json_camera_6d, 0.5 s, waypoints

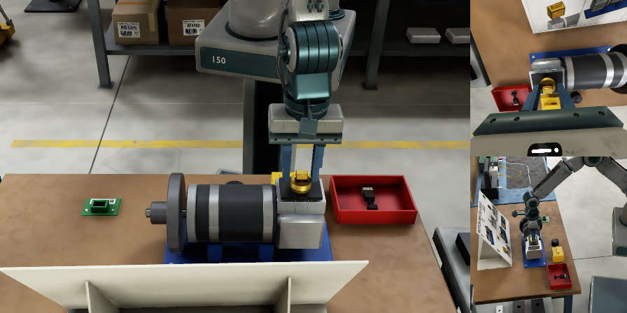R 108 27 916, 0 80 60, -100 0 0, 36. Camera 741, 0 -80 -60
{"arm": {"position": [0.108, 0.027, 0.916], "rotation": [-0.003, 0.595, -0.803, -1.000, -0.002, 0.002], "gripper": 0.036}}

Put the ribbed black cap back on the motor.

{"arm": {"position": [0.083, -0.015, 0.927], "rotation": [-0.003, 0.596, -0.803, -1.000, -0.006, -0.001], "gripper": 0.064}}
